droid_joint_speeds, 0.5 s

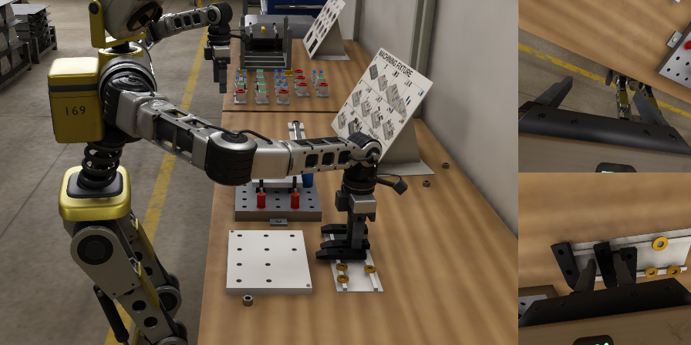R joints 78 57 -84 75 85 -84 24, 504 -391 28, 0 0 -100, -10 -100 0, 32. L joints 89 80 -70 126 101 -106 48, 322 321 182, 0 0 -100, 0 -100 0, 110. Torso joints 429. Base. Camera 58 -1453 690, 20 89 -41, 98 -21 2

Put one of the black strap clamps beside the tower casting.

[-0.01, -0.01, 0.00, -0.01, 0.00, 0.01, 0.02, 1.00, 0.00, 0.00, 0.00, 0.00, 0.00, 0.00, 0.00, 0.00, 0.000, 0.000, 0.000, 0.000]
